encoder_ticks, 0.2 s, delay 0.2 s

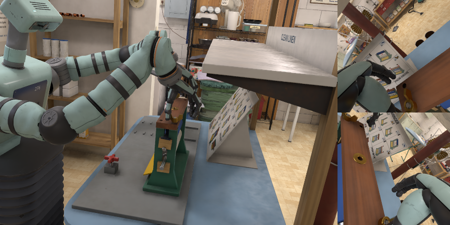R joints 94 33 -21 66 97 -115 38, 671 -99 249, 0 0 -100, 78 62 1, 71, tips 9 -4 104, 17 79 106, 3 80 105. L joints 110 53 -63 84 105 -112 100, 643 140 250, 0 0 -100, -98 -19 0, 71, tips 12 4 103, 18 -80 106, 3 -80 105. Torso joints 155. Base. Camera 745 -881 504, -13 94 -30, 98 16 8
3121,2420,1811,2800,3153,734,2477,71,9,-4,104,17,79,106,3,80,105,3301,2649,1326,3000,3240,774,3187,71,12,4,103,18,-80,106,3,-80,105,155,0,0,2048

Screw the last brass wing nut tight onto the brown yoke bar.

3122,2419,1810,2798,3152,735,2478,70,16,-2,105,17,80,106,4,80,105,3300,2650,1328,2999,3240,775,3183,69,9,1,104,18,-80,106,4,-80,105,155,0,0,2048
